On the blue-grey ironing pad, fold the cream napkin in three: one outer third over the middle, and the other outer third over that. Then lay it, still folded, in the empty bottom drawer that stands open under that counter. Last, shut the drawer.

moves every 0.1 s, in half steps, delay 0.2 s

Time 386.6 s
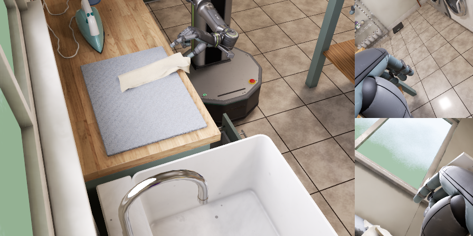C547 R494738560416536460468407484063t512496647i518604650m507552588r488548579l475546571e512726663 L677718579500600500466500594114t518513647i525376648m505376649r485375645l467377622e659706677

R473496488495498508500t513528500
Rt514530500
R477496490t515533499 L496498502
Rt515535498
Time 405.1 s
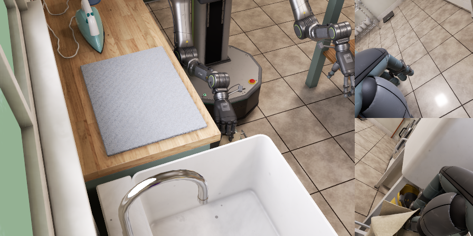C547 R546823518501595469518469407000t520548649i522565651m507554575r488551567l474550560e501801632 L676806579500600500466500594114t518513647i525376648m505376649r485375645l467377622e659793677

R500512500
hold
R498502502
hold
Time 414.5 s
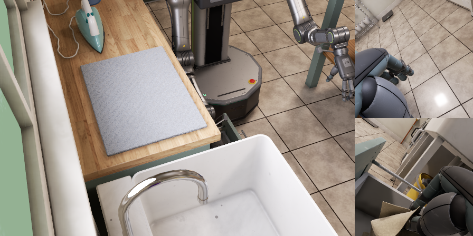C547 R540878525510593464525462411000t520548649i522566651m507554575r488551567l474550560e496813642 L676811579500600500466500594114t518513647i525376648m505376649r485375645l467377622e659798676

R498498502
hold
hold
R497504508
R493514519502500502500
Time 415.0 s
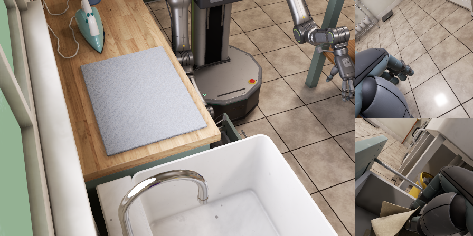C547 R540878526511593464525463411000t520548649i522566651m507554575r488551567l474550560e496813643 L676811579500600500466500594114t518513647i525376648m505376649r485375645l467377622e659798676

R490524529506500502500
R487532535508500503500
R485536539508500503500
R483538541508500503500
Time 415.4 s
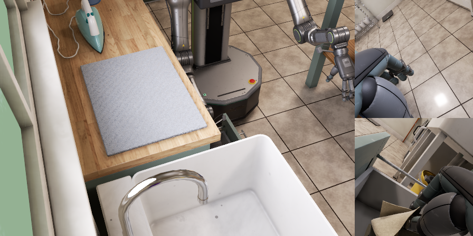C547 R539881528510593466526465410000t520548649i522566651m507554575r488551567l474550560e496814644 L676811579500600500466500594114t518513647i525376648m505376649r485375645l467377622e659798676

R483540543510500503500
R483538543514500503500
R483538543516498503500
R483538543518498503500
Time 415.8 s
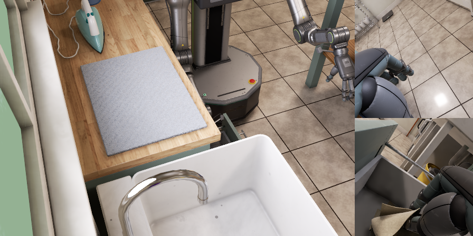C547 R536887535508595471526469408000t520548649i522566651m507554575r488551567l474550560e495815648 L676811579500600500466500594114t518513647i525376648m505376649r485375645l467377622e659798676

R481538542520498504500
R483538541522498504500
R483536539524496504500
R483538541525498506500
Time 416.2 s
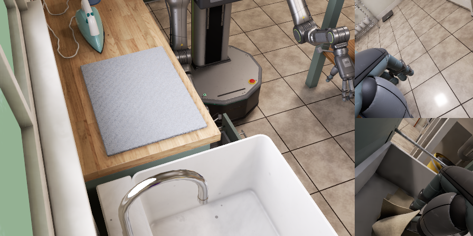C547 R534894542507598480527479406000t520548649i522566651m507554575r488551567l474550560e493816650 L676811579500600500466500594114t518513647i525376648m505376649r485375645l467377622e659798676

R483536539525498506500
R485534539525500506500
R487530535525500506500
R488526531523500506500
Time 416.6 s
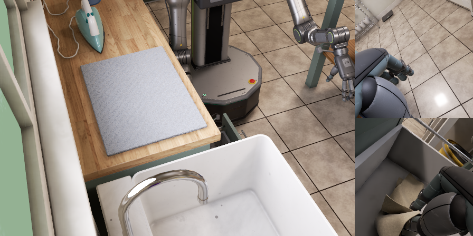C547 R531900549504600493529493405000t520548649i522566651m507554575r488551567l474550560e492816650 L676811579500600500466500594114t518513647i525376648m505376649r485375645l467377622e659798676

R492520523516500505500
hold
hold
hold
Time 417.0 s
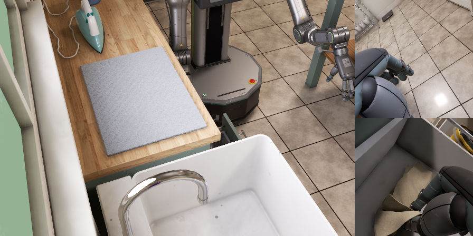C547 R529905554501600504529504404000t520548649i522566651m507554575r488551567l474550560e493815649 L676811579500600500466500594114t518513647i525376648m505376649r485375645l467377622e659798676

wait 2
R498502502504500502500t500521492i501479492m500500501r500500501l500500501
R498508502506500502500t499503497i498496497m500499506r500499502l500499502
R498510502508500503500t498484499i496514499m500498512r500498506l501498505
R500512502508500503500t498479499i496519499r500497510l501497509
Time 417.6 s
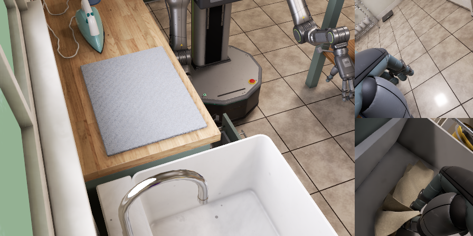C547 R529905554500600506529505404000t520548649i522566651m507554575r488551567l474550560e493815648 L676811579500600500466500594114t518513647i525376648m505376649r485375645l467377622e659798676

R500512500510500503500t499477499i497521499m500498505l501498507
R500512502510500503500t500488500i499510500m500500503
Rt500497500r500500502l500500502
Ri500499500
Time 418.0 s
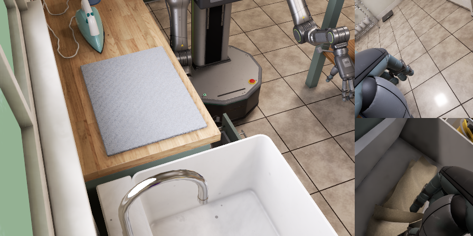C547 R529907555499599511529510405019t518530648i518582649m508551586r488548576l474546569e494814645 L676811579500600500466500594114t518513647i525376648m505376649r485375645l467377622e659798676

Rr500500501
hold
hold
hold
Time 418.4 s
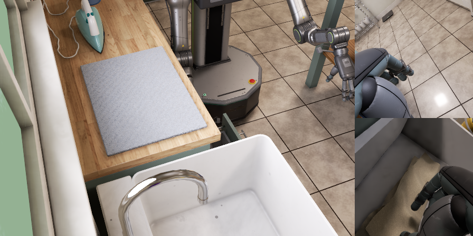C547 R528909555498599514529514405024t518527648i518585649m508551588r488548578l474546571e495813643 L676811579500600500466500594114t518513647i525376648m505376649r485375645l467377622e659798676

hold
R500498500
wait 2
R516500493504490502500
R529504486506482504500
R541506481510476503500
R541508481510474503500
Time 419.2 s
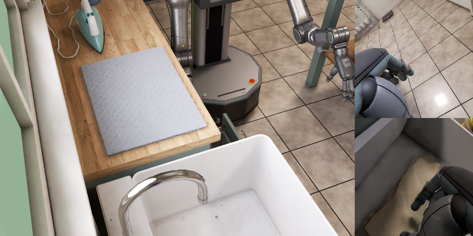C547 R529909555497599514529514406024t518527648i518585649m508551588r488548578l474546571e495813642 L676811579500600500466500594114t518513647i525376648m505376649r485375645l467377622e659798676

R531514486508480503500
R519520491
R510522497
R504520500
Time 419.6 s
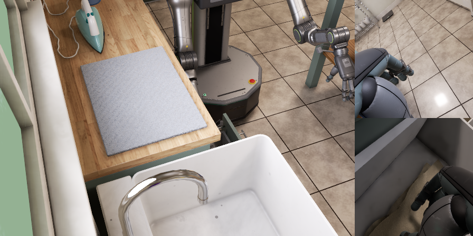C547 R534911552493598519541520411024t518527648i518585649m508551588r488548578l474546571e502807631 L676811578500600500466500594114t518513647i525376648m505376649r485375645l467377622e659798676

R502512502
R500506502
hold
hold
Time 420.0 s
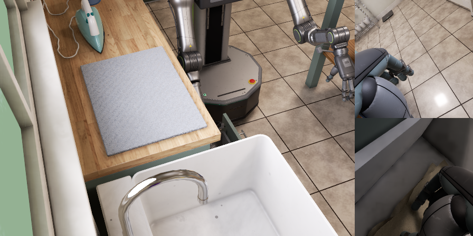C547 R536914551492598520543521412024t518527648i518585649m508551588r488548578l474546571e506802625 L676811579500600500466500594114t518513647i525376648m505376649r485375645l467377622e659798676

hold
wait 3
R498494504
hold
hold
